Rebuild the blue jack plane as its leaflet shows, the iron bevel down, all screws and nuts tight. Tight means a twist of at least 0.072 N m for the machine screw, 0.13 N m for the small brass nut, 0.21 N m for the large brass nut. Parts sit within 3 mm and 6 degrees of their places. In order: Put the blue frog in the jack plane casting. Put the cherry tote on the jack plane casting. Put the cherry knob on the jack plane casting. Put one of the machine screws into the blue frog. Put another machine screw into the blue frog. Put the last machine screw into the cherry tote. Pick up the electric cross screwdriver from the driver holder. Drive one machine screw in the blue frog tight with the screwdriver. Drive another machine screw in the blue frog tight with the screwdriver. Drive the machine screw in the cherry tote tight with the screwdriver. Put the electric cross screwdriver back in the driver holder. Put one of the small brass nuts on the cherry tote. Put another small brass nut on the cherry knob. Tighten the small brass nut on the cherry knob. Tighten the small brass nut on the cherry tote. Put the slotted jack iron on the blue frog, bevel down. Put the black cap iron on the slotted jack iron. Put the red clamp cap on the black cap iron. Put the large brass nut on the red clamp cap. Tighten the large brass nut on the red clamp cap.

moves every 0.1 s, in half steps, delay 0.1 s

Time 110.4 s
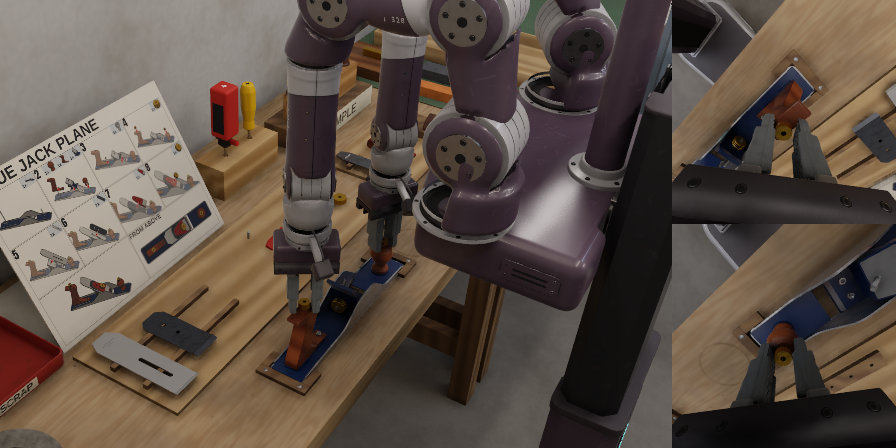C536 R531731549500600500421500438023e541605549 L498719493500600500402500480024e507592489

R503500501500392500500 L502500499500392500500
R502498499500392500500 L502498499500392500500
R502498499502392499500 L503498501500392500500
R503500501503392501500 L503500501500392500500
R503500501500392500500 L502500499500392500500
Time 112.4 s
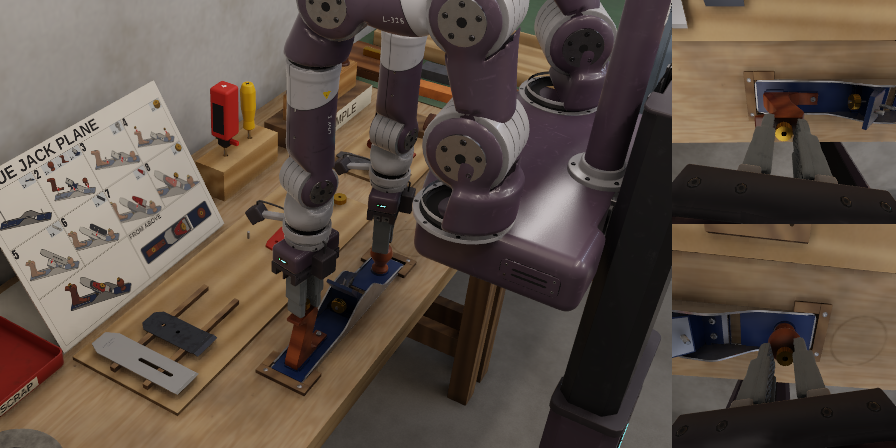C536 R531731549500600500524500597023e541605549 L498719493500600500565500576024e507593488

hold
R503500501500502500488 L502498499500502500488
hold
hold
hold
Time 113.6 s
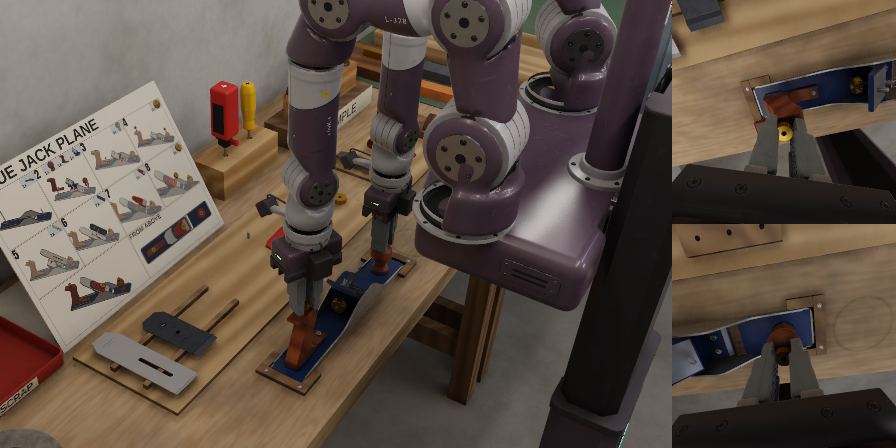C536 R531731550500600500556500583017e541605549 L498719493500600500587500549017e507593488

R503498501500608500500 L502498499498610501500
R503498501500608500500 L502498499498608501500
R503498501500608500500 L503498501500608500500
R502498499500608500500 L503498501500608500500
R502498499500608500500 L503498501500608500500
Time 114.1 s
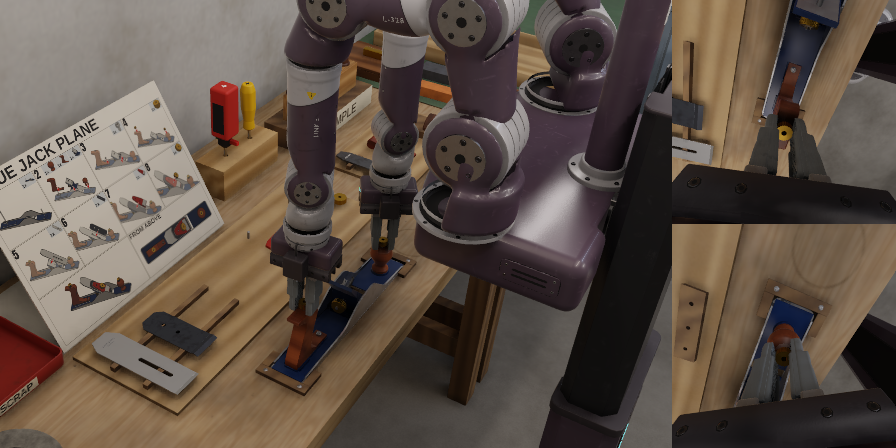C536 R532731550500600500600500494017e541605550 L498719493500600500587500450017e507593488

R502498499500608500500 L503498501500610500500
R503498501500608500500 L503498501500610500500
R503498501500610500500 L503498501500608500500
R503498501500610500500 L503498501500608500500
R503498501500608500500 L502498499500608500500
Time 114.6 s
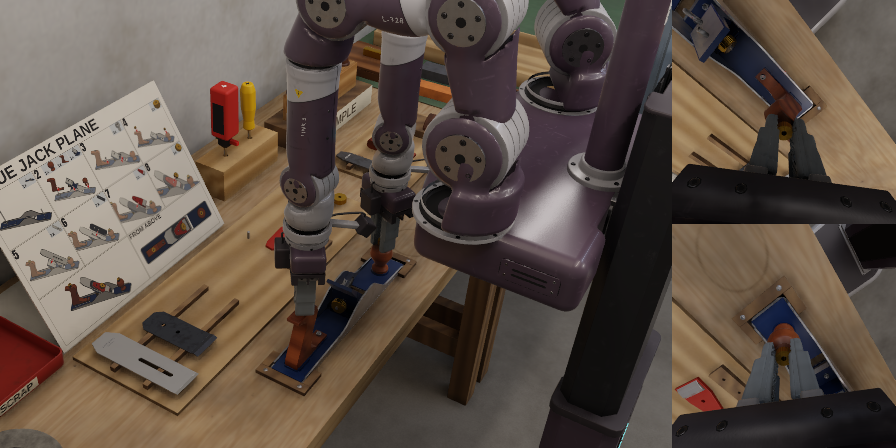C536 R532731549500600500546500411016e541605550 L498719493500600500501500400017e506593489

R503498501501608502500 L502498499500608500500
R503498501501608502500 L502498499498608501500
R503498501500608500500 L502498499499608503500
R503498501500608500500 L502498499501608502500
R503498501500608500500 L502498499498608501500
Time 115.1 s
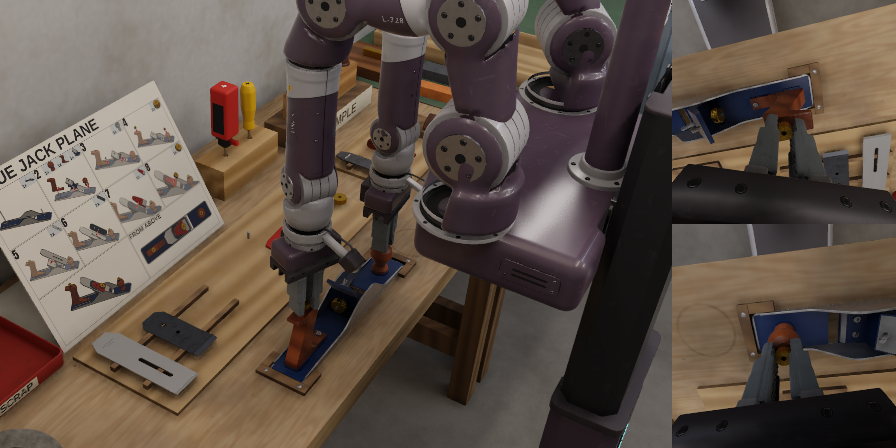C536 R532731549500600500447500415016e541605549 L498719493500600501414500448017e507593488

R503498501500608500500 L502498499498608501500
R503498501500608500500 L502498499498608501500
R503498501500608500500 L502498499498608501500
R503498501501608502500 L502498499500610500500
R503498501501608502500 L502498499501610502500
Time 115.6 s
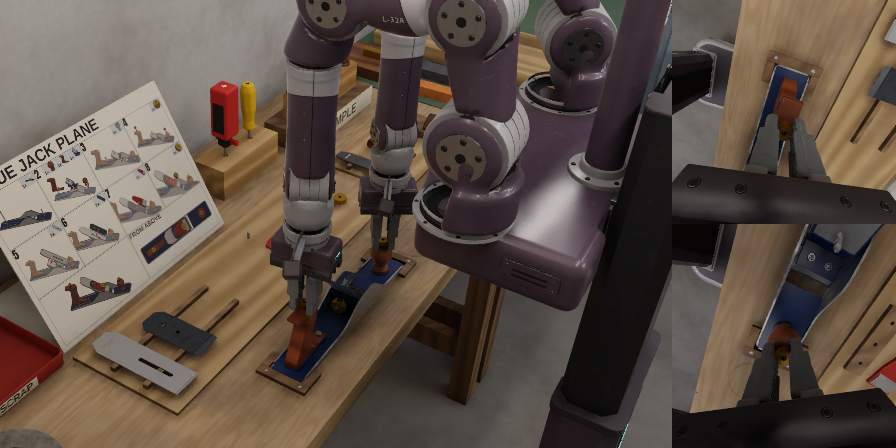C536 R532731549500600500400500502016e540605550 L499719493500600500412500547017e507593489

R503498501500610500500 L502496499499608503500
R503498501500610500500 L502496499499608503500
R503498501500608500500 L502496499500608500500
R503498501500600500500 L502496499500600500500
R503498501501562502500 L502496499501562502500
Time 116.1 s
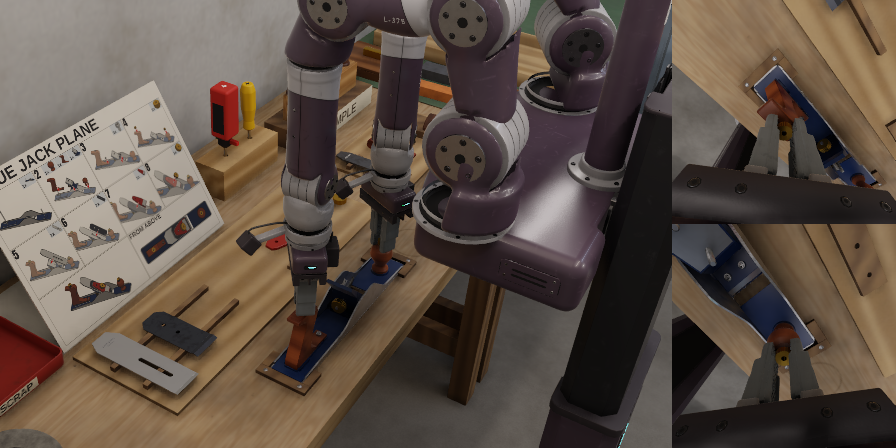C536 R532731550500600500451500587016e540605550 L499719493500600500496500600017e507593489

R503498501501522502500 L502496499501522502500
R503498501500502500500
hold
hold
R503498501500498500514 L502496499498498501515
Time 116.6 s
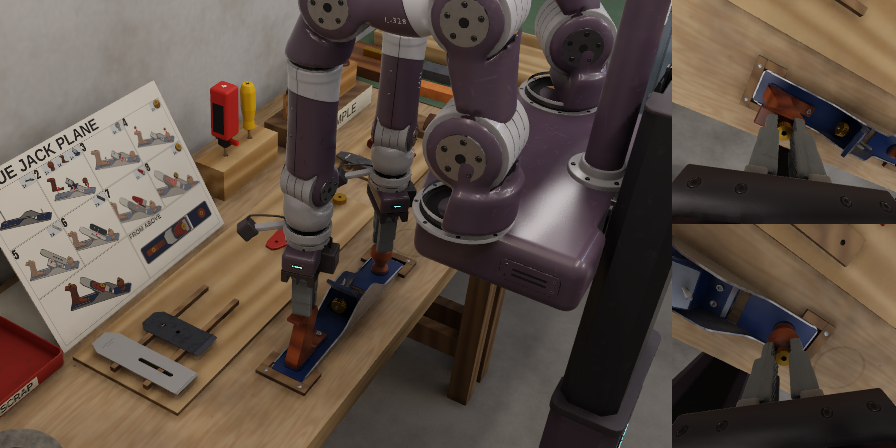C536 R532731550500600500478500598016e541605550 L499719493500600501525499597017e507593488

R503498501500498500507 L502496499498498501507
L503496501500498500500
L503498501
R502498499500492500500 L502500499500492500500
R502498499500454500500 L502500499500452500500
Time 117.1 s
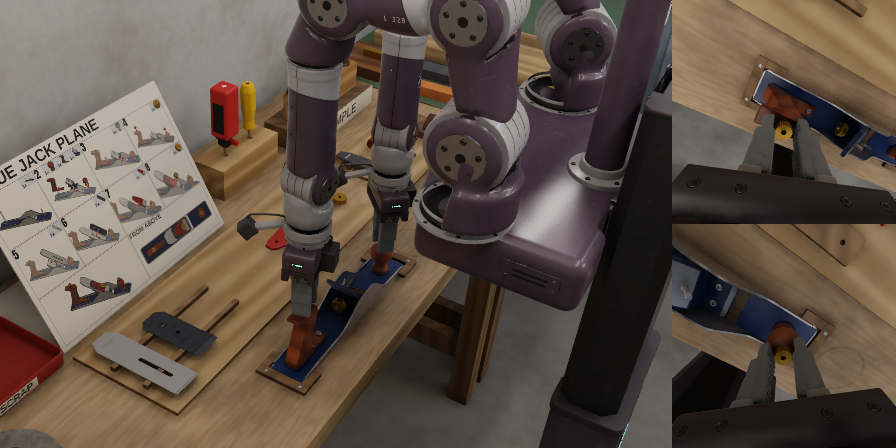C536 R532731550500600500477500597023e541605550 L499719493500600500524500597024e507592488

R502498499500412500500 L503498501500412500500
R502500499500394500500 L503498501500394500500
R503500501500390500500 L503498501500390500500
R503498501500390500500 L502498499500390500500
R502498499500392500500 L502498499500392500500
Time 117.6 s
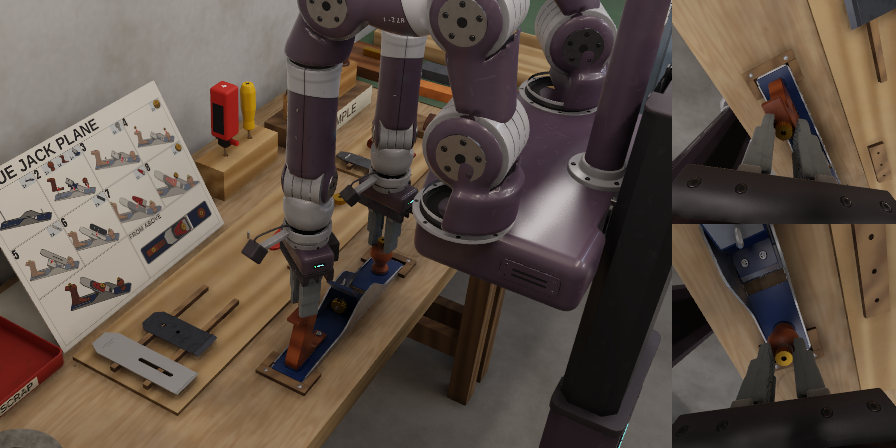C536 R532732550500600500417500555023e540605550 L498719493500600500450500587024e507593489

R502498499500392500500 L504500500500392500500
R503500501500392500500 L504500500500392500500
R503500501500392500500 L503498501500392500500
R502498499500392500500 L502498499500390500500
R502498499500392500500 L502498499500390500500
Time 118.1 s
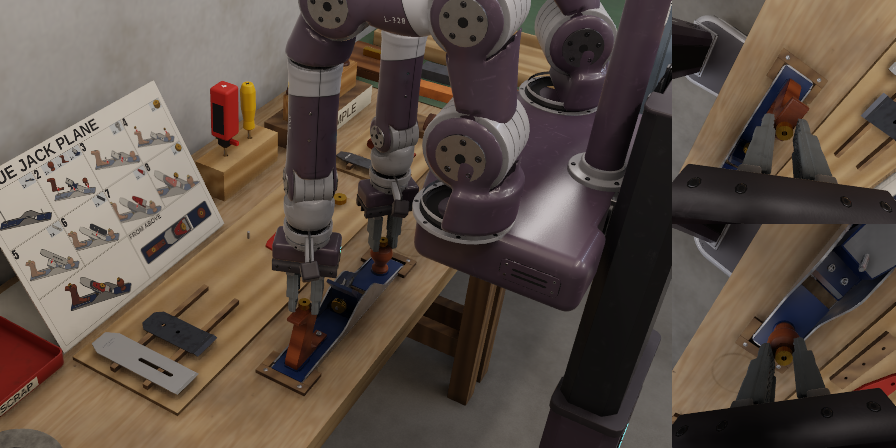C536 R532732550500600500410500456023e540605549 L499719493500600500400500502024e507593489

R503498501500392500500 L502498499502392499500
R503498501500392500500 L503498501502392499500
R502500499500392500500 L503500501500392500500
R502500499500392500500 L503500501500392500500
R503498501500392500500 L503498501500392500500e498500501
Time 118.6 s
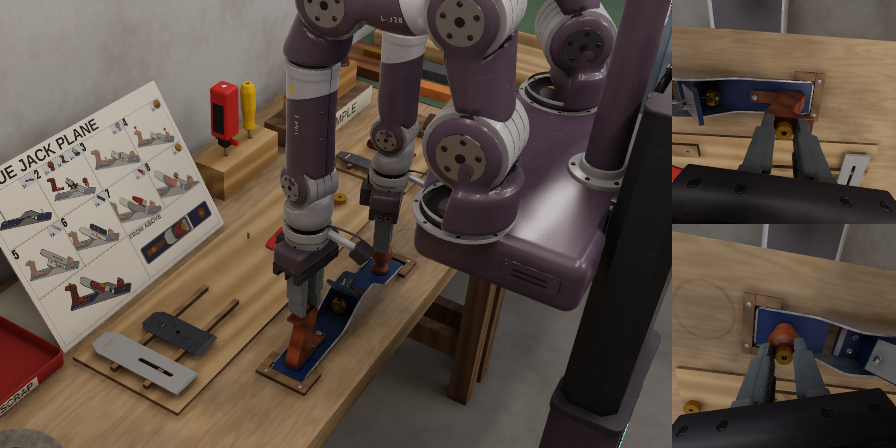C536 R531731550500600500492500400023e541605550 L499719493500600500448500414024e507593489

R503498501500392500500 L502498499500392500500
R503500501500392500500 L502498499500392500500
R502500499500392500500 L503498498500390500500
R503498498500392500500 L503498501500392500500
R502498499500392500500 L503498501501392502500
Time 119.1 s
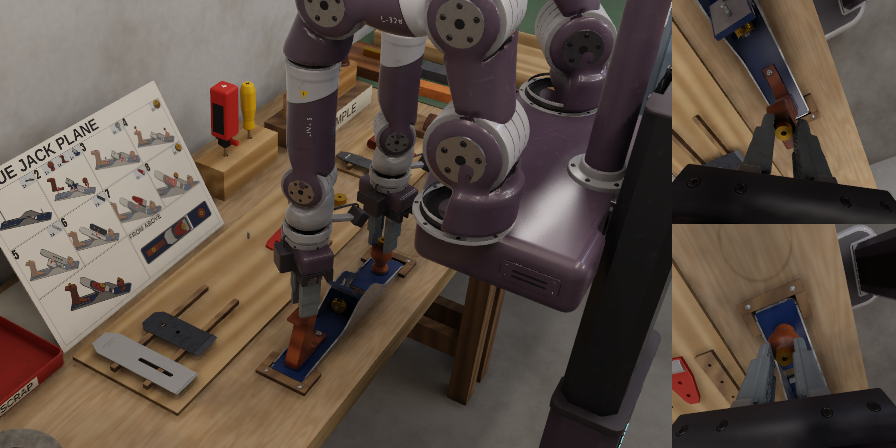C536 R532732550500600500581500442023e540605550 L499719493500600500548500412024e506593489

R503498501501392502500 L502498499501392502500
R503498501501392502500 L502498499502392499500
R502498499500392500500 L503498501502392499500
R502498499500394500500 L503498501500394500500
R500498500500396500500 L500498500500396500500
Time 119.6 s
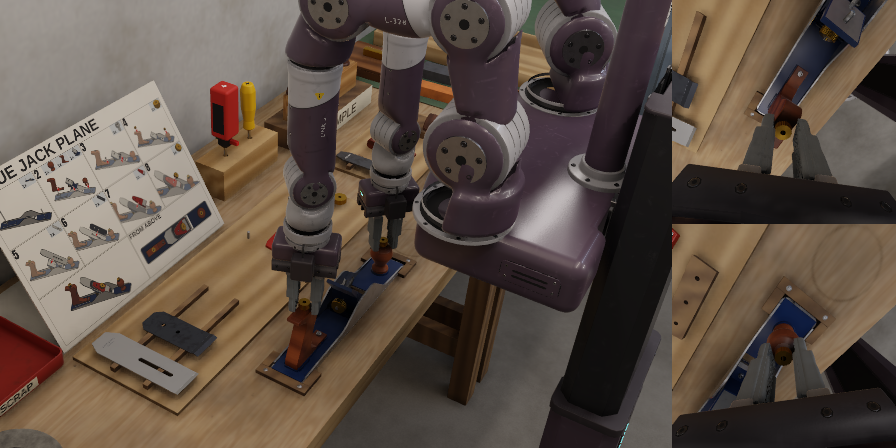C536 R532731550500600500592500540023e541605550 L499719493500600501600500496024e507593488

R500498500500394500500 L502500499500394500500
R503500501500398500500 L503500501500398500500
R503498501501434502500 L503498501500434500500
R502498499501476502500 L503498501500476500500
hold
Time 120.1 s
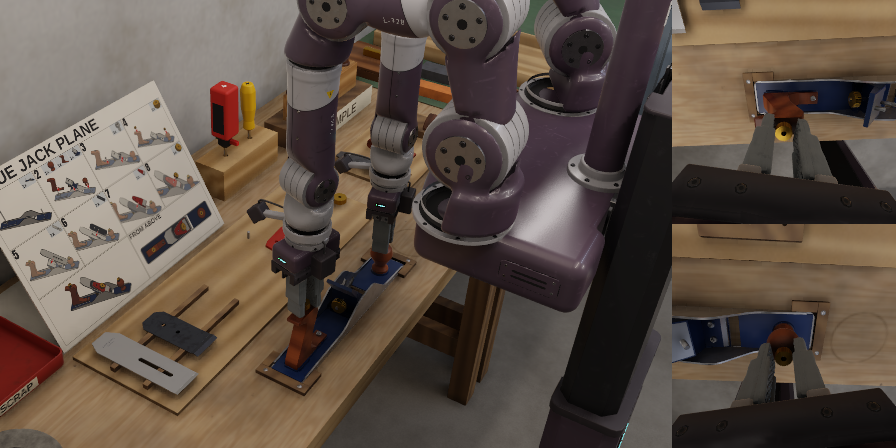C536 R531731550500600500526500596023e541605549 L498719493500600501566500575024e507593488

L502498499
R503498501500502500488 L502498499500500500488
hold
hold
hold
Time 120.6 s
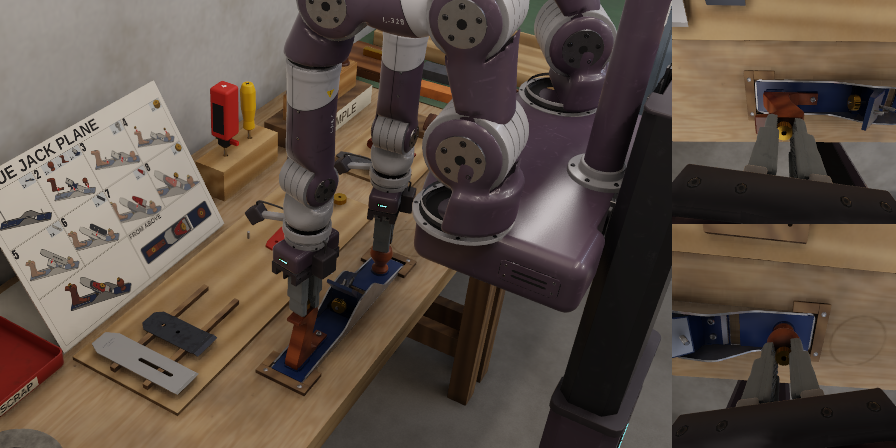C536 R532731550500600501525500597017e541605549 L499719493500600501565499576017e507593488

R502498499500504500500 L503498501500506500500
R502498499500540500500 L502498499498542501500
R502498499498584501500 L502498499501584502500
R503498501498606501500 L503498501501606502500
R503498501500610500500 L503498501500610500500
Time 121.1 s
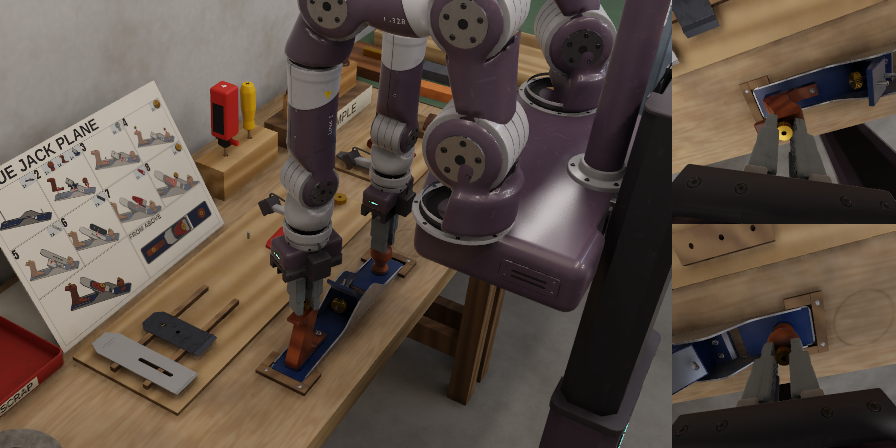C536 R532731550500600500562500578017e541605549 L499719493500600501590500543017e507593488

R503498501500610500500 L503498498500610500500
R502498499500608500500 L503498498500608500500
R502498499500608500500 L502498499498608501500
R502498499500608500500 L503498501498608501500
R502498499500608500500 L503498501500608500500
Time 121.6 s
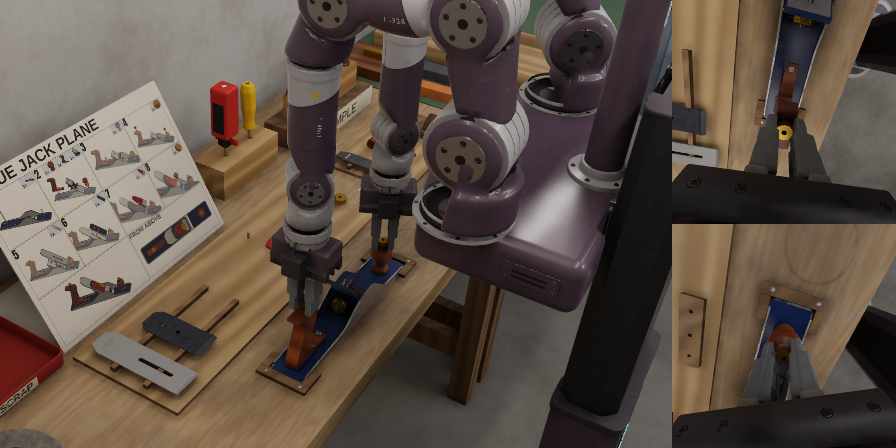C536 R532731550500600500599500486017e541605549 L498719493500600500583500444017e507593488

R502498499500608500500 L503498501500610500500
R502498499498608501500 L503498501500610500500
R501498502498608501500 L504498500500608500500
R503498501500608500500 L504498500500608500500
R503498501500608500500 L504498500500608500500
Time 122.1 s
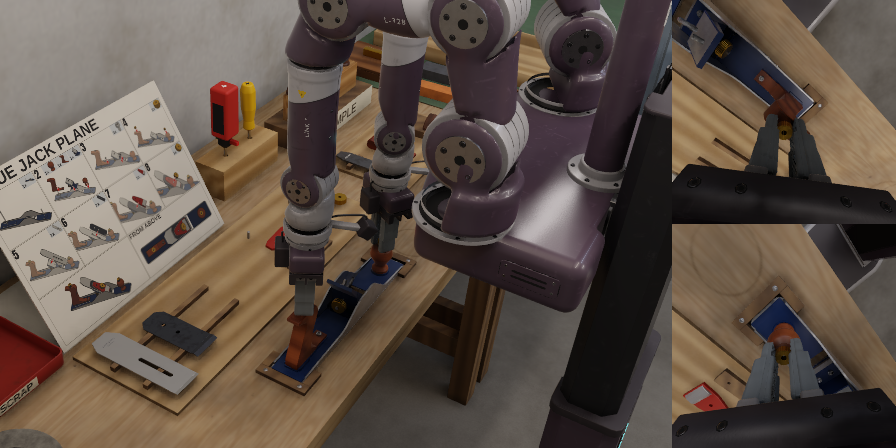C536 R532731549500600500538500408017e541605550 L498719493499600500493500400017e507593488

R503498501500608500500 L503498498500608500500
R503498501500608500500 L502498499498608501500
R503498501500608500500 L502498499498608501500
R503498501500610500500 L502498499498608501500
R502498499500610500500 L502498499498608501500
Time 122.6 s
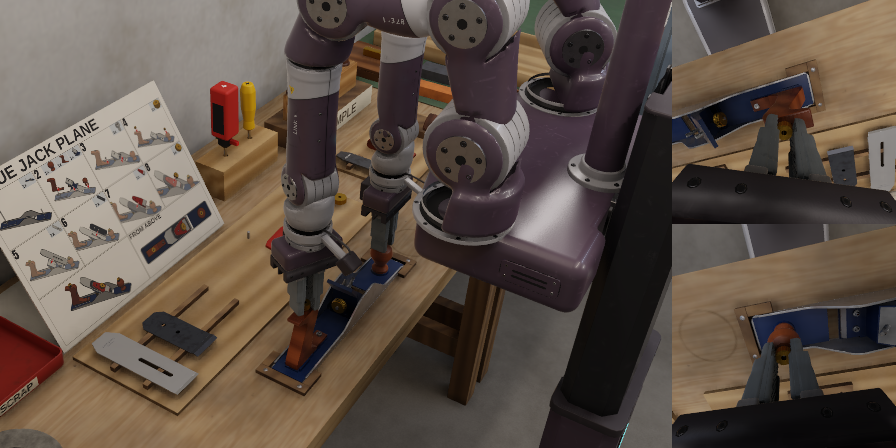C536 R531731550500600500440500420016e540605550 L499719493500600501411500455017e507593488

R502498499501608502500 L502498499498610501500
R502498499501608502500 L502498499500610500500
R502498499500608500500 L502498499500608500500
R502498499498608501500 L500498500501608502500
R502498499500608500500 L500498500499608503500
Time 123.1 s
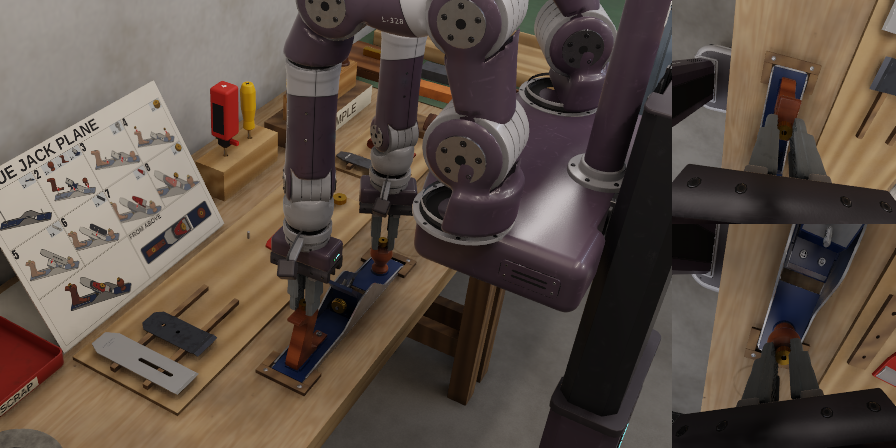C536 R532731550500600500401500511016e540605549 L499719493500600500416500554017e507593489

R502498499500604500500 L500498500499604503500
R502498499501600502500e523502501 L500498500500600500500
R502498499500602500500 L500498500500602500500
R502498499500604500500 L500498500501604502500
R500498500500574500500 L500498500501574502500
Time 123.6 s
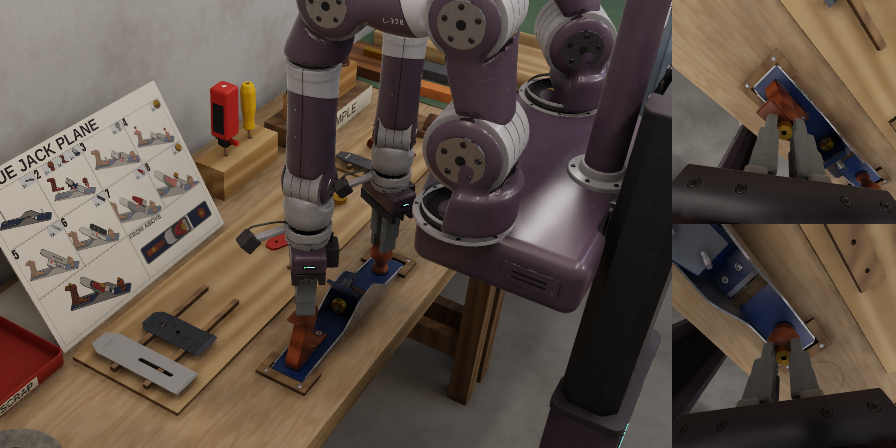C536 R532731550500600500455500589017e541605549 L499719493500600500500500600017e507593489

R500498500500532500500 L500496500501532502500
hold
hold
R500498500500498500515 L500496500500498500515
R500498500500498500507 L500498500500498500507
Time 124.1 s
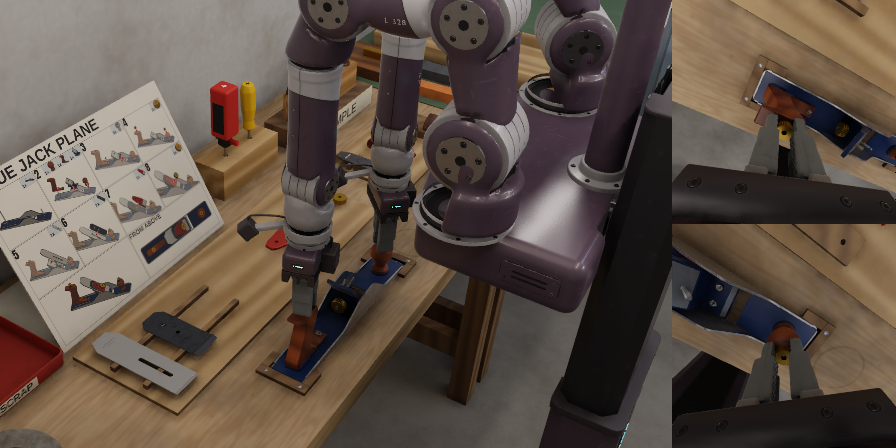C536 R532731550500600500478500597016e540605549 L499719493500600500524500597017e507593488

hold
L504498500
R504498500501486502500 L504498500500486500500
R504498500501446502500 L504498500500446500500
R503498501500408500500 L503498501500408500500
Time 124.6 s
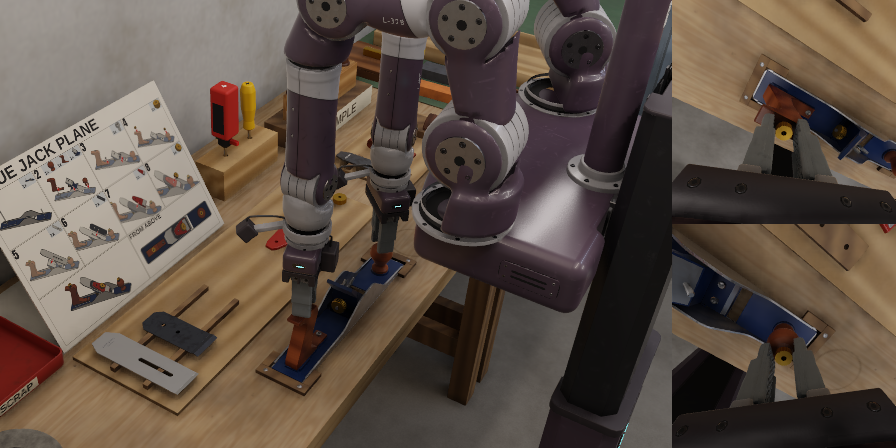C536 R531731550500600501468499595023e541605549 L499719493500600500514500599024e507593488

R502500499500392500500 L502498499500392500500
R502500499500390500500 L502500499500390500500
R503498501500392500500 L502500499500392500500
R503498501500392500500 L503498501500392500500
R503498501500392500500 L503498501500392500500
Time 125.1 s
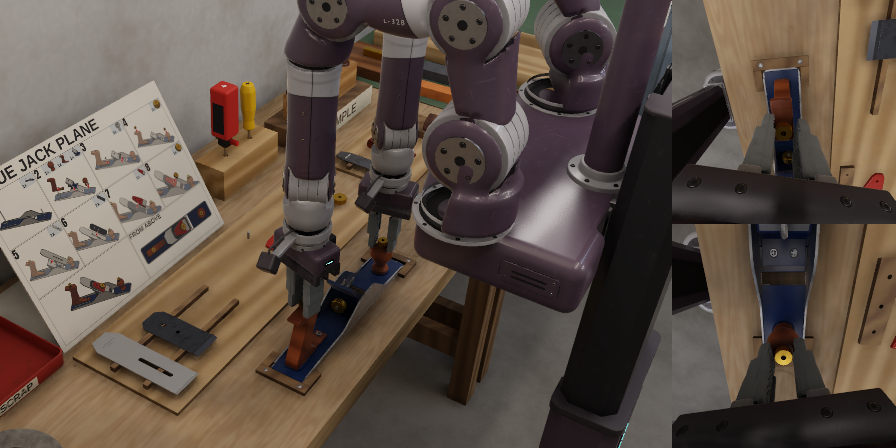C536 R532731550500600500403499523023e541605549 L498719493500600500423500564024e507593488

R502498499500392500500 L503498501500392500500
R502498499500392500500 L503498501500392500500
R502500499500392500500 L502498499500392500500
R503500501502392499500 L502498499502392499500
R503498501502392499500 L503500501502392499500
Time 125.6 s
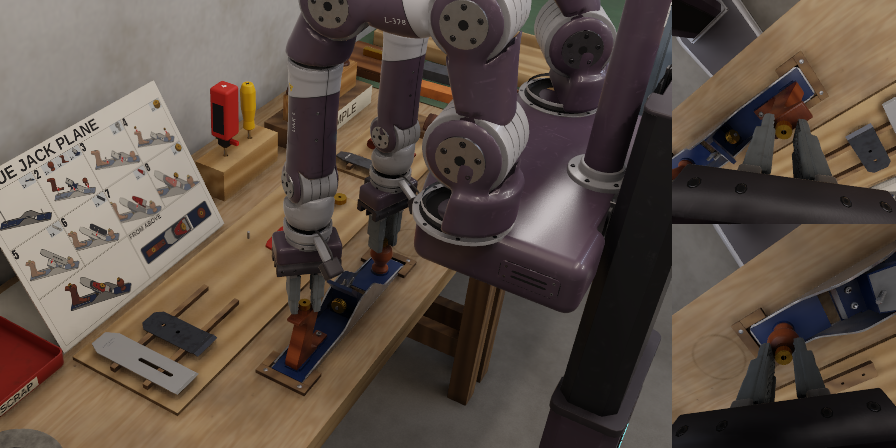C536 R532731549500600500431500428023e541605550 L498719493500600500406500467024e507593489

R502498499500392500500 L503500501500392500500
R502500499500392500500 L502498499500392500500
R504500500500392500500 L503498498500390500500
R504498500500392500500 L503498498500390500500
R503498501500392500500 L503498501500392500500
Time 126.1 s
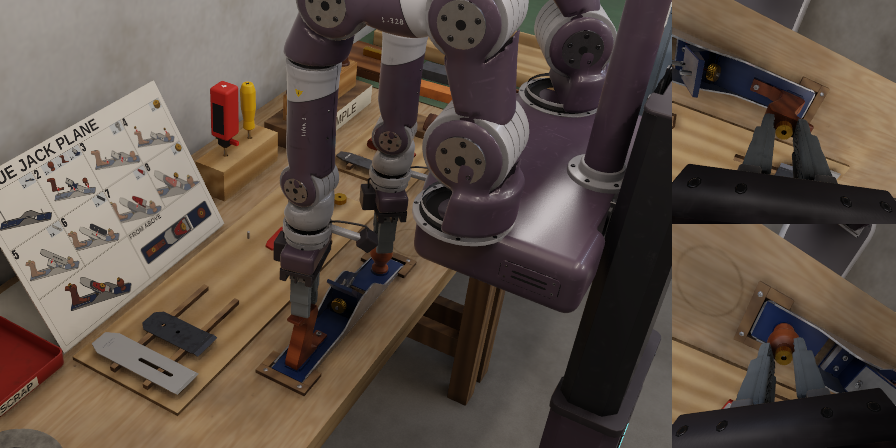C536 R532731549500600500526500404023e541605549 L498719493500600500481500402024e507593489

R502500499500392500500 L503500501500392500500
R502500499500390500500 L500498500500392500500
R503498501500390500500 L500498500501392502500
R501498502501392502500 L503498501501392502500
R503498501501392502500 L503498501502392499500
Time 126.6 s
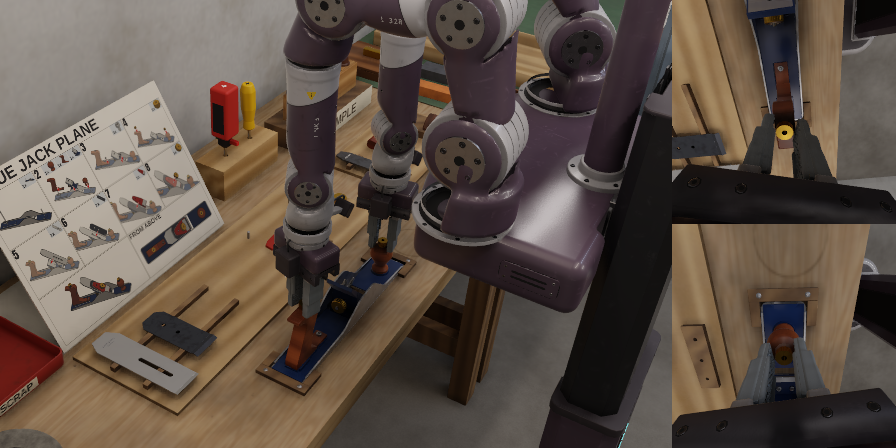C536 R532731550500600500597500474023e540605550 L498719493500600500575500434024e507593489

R502498499500392500500 L504498500502392499500
R500498500500392500500 L502498499500392500500
R502500499500392500500 L500498500500392500500
R502498499500392500500 L502498499500392500500e510502497
R503498501500392500500 L503498501500392500500
